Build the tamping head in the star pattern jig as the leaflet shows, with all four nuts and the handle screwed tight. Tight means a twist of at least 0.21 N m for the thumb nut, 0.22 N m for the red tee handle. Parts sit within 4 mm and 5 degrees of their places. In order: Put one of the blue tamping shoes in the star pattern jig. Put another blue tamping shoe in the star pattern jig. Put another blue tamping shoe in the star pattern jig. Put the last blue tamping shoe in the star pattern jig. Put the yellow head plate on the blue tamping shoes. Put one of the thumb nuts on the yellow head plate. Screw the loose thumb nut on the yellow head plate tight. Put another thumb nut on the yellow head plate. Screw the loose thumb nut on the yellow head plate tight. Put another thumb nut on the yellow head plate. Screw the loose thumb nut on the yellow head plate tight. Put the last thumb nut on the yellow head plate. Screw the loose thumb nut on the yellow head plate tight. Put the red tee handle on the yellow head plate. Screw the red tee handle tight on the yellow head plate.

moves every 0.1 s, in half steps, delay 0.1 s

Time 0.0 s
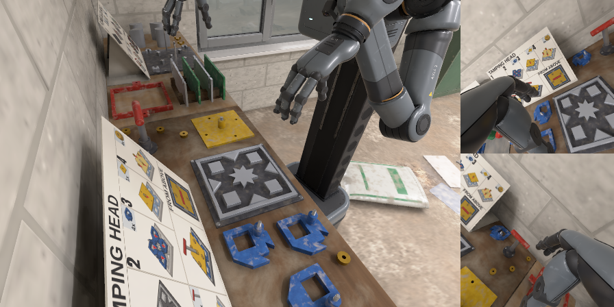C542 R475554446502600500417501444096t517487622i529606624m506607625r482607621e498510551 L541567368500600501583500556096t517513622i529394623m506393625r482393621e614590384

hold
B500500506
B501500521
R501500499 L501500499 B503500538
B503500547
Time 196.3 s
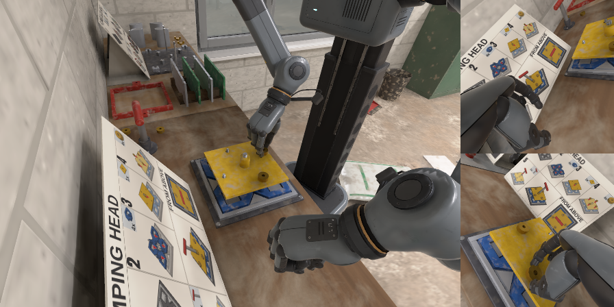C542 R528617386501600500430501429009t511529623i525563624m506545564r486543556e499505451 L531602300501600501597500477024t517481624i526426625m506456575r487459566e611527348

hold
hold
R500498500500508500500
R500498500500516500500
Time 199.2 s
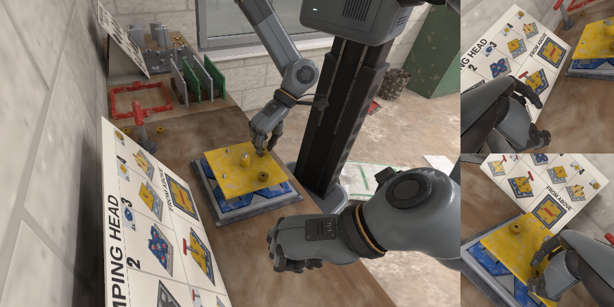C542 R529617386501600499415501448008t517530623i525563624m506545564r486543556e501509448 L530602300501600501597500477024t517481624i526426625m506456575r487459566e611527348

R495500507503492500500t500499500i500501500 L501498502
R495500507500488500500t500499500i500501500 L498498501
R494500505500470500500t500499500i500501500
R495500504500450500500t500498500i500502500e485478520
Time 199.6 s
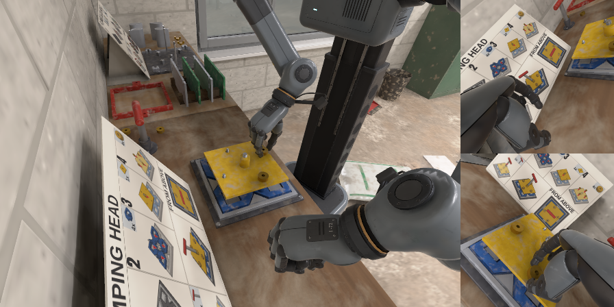C542 R528617386501600500418501442011t517527623i525565625m506545564r486543556e500508449 L531602300501600501597500477024t517481624i526426625m506456575r487459566e611527348

R497500502500442500500t500496500i501504500m500499502r500499502
R498500501500444500500t500496500i501505500m500499505r500498506
R500500500500464500500t500496500m500500506r500498507
R500500500t500499500m500500506r500498507 L503500500
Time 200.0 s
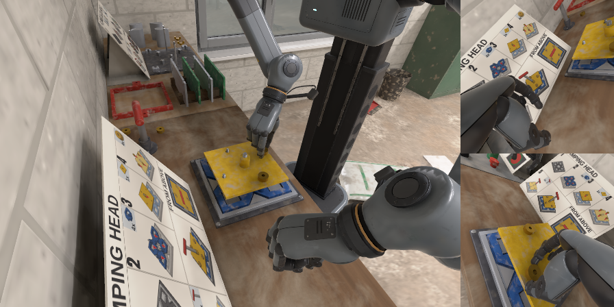C542 R527617387501600501443501418016t517524623i525568625m506545565r486542557e496504454 L530602300501600501597499477024t517481624i526426625m506456575r487459566e611527348

Rm500500506r500499505
Rm500499505
Rr500500502 L500500500
hold
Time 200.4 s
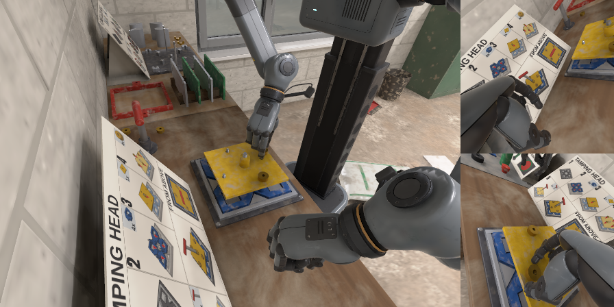C542 R527617387501600501452501413019t517522623i526571625m506544573r487540566e495504455 L531602300501600501597499477024t517481624i526426625m506456575r487459566e611527348

Rt500504500i500495500
R498500501
Rt500504500i500495500 L498500501
R498500501t500504500i500494500
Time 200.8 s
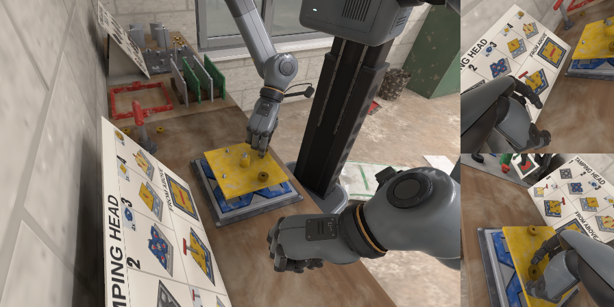C542 R527617387501600501452501413014t517525623i525567625m506543575r487540566e495504455 L531602300501600501597499477024t517481624i526426625m506456575r487459566e611527348

Rt500498500
Rt500503500i500495499
Rt501514497i499486495m500500498r500500498
Rt502521494i499482492m500500497r500500497
Rt501512497i499489496
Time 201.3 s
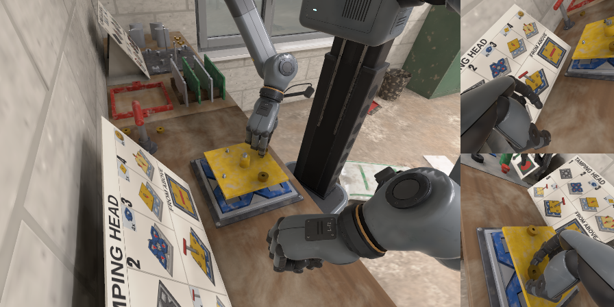C542 R527617387501600501452501412011t517526624i525563625m506544574r487540566e495504455 L530602300501600501597499477024t517481624i526426625m506456575r487459566e611527348

Rm500500497r500500497
Rt502511497m500500497r500500497
Rt502512497i499488496m500500497
Ri499487496m500500497r500500497
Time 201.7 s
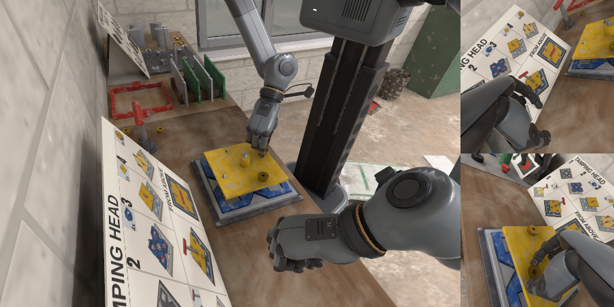C542 R527617387501600501452501413010t516527623i525564625m506544570r487540562e495504455 L530602300501600501597499477024t517481624i526426625m506456575r487459566e611527348

Rt502513497m500500497
Ri499486495m500500497r500501497
Rt503514496m500500497
Rt503515496i499485495m500500497r500501498
Rm500501498r500501499
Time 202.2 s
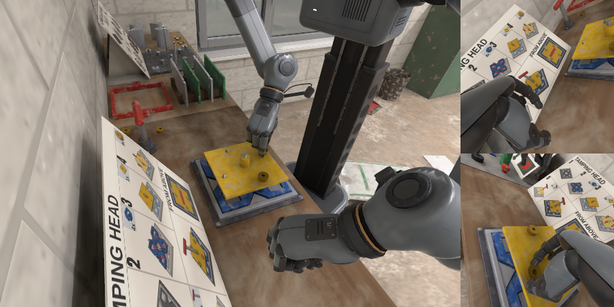C542 R527617387501600501452501413010t516527623i525563625m506544566r487541558e495504455 L530602300501600501597499477024t517481624i526426625m506456575r487459566e611527348

Ri499484494r500501499
R500498500500506500500t503516495m500501499r500501499
R498498501500516500500t503517495i499483494r500501499e508498491
R500498503500522500500t503518495
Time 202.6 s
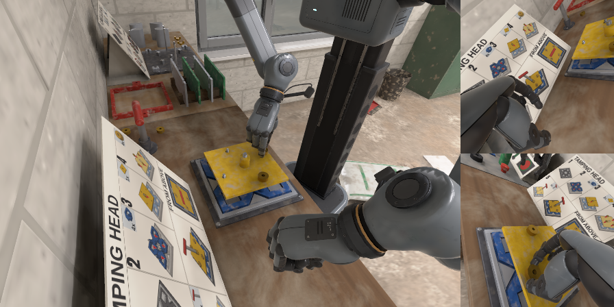C542 R527617387501600501451501413010t516527623i525563625m506545564r487542557e495504455 L530602300501600501597499477024t517481624i526426625m506456575r487459566e611527348

R500498503500524500500t504519495i499481493
R500498503500524500500t505521493i498478491
R500498503500524500500t507524492i498476490
R500500503500522500500i498475489e510502487
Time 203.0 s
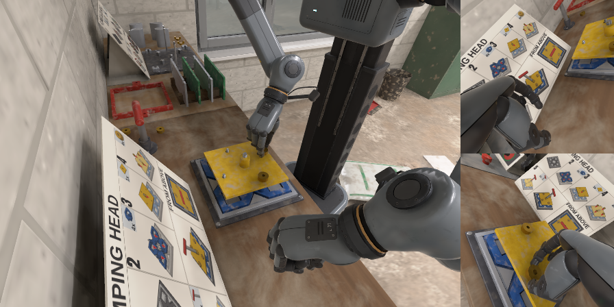C542 R527617387501600500438501422010t514528623i525563625m506545563r486543556e497505453 L530602300501600501597500477024t517481624i526426625m506456575r487459566e611527348

R498498504500516500500t509524492
R501500502500500500500t510524492
hold
R500498503500498500500
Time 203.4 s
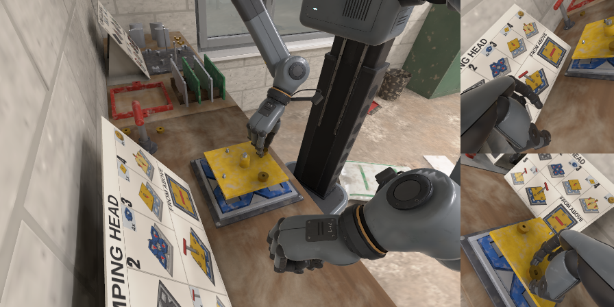C542 R528617387502600500429501430009t512528623i525563624m506545563r486543556e498506451 L531602300501600501597500477024t517481624i526426625m506456575r487459566e611527349

Rt511524491
hold
Rt512524491
R497498502500506500500
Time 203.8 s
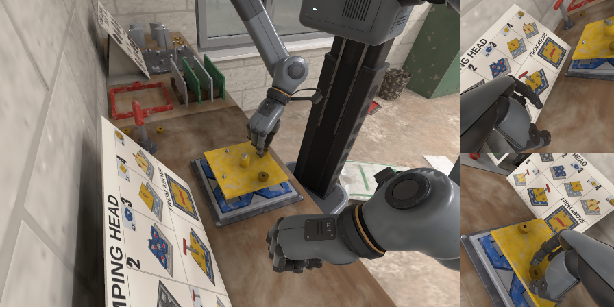C542 R528617387501600500431501428009t512529622i525563624m506545563r486543556e498506452 L530602300501600501597499477024t517481624i526426625m506456575r487459566e611527349

R495498504500512500500
R495498507500516500500
R501500502500500500500t512525492
R500500500
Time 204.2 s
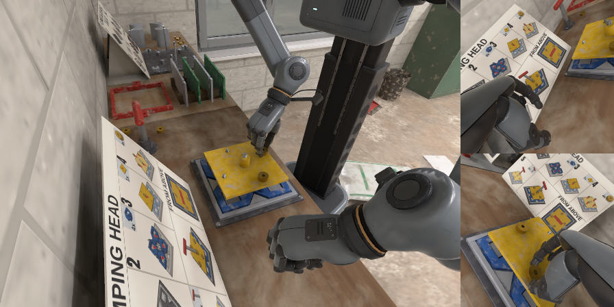C542 R528617387502600500427501431009t513528622i525563624m506545563r486543556e498507451 L530602300501600501597499477024t517481624i526426625m506456575r487459566e611527349

hold
hold
hold
Rt512526491
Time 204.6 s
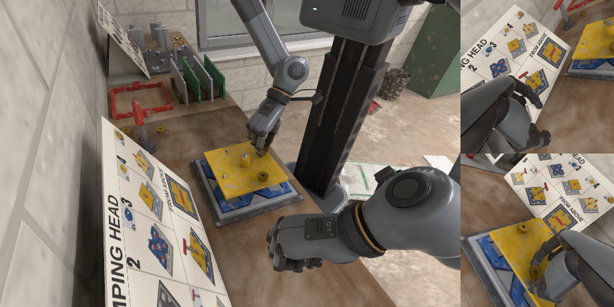C542 R528617387502600500429501430010t514528623i525563624m506545563r486543556e498506451 L530602300501600501597499477024t517481624i526426625m506456575r487459566e611527349

R498498504500508500500
R495498507500516500500
R495498507501518502500
R495498507501518502500
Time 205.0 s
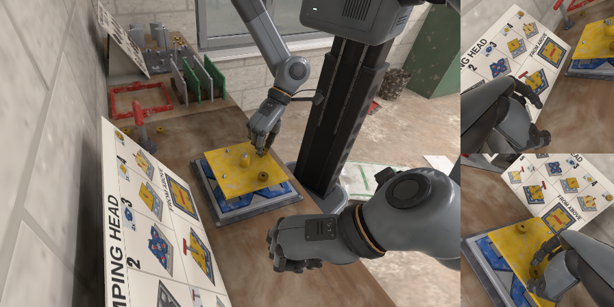C542 R528617386502600500425501433009t518528623i525563624m506545563r486543556e498507451 L530602300501600501597499477024t517481624i526426625m506456575r487459566e611527349

R495498507500518500500e508500491
R495498507500518500500
R493498508501518502500t506524492
R493498508501518502500 L498498504
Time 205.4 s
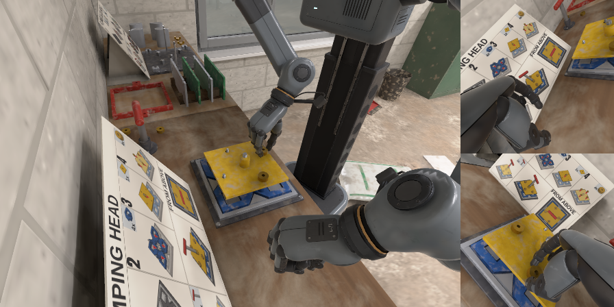C542 R528617386502600500419501441008t519529623i525563624m506545563r486543556e499508449 L531602300501600501597500477024t517481624i526426625m506456575r487459566e610526349

R492498509501514502500
R498498504500496500500 L500498503
hold
hold
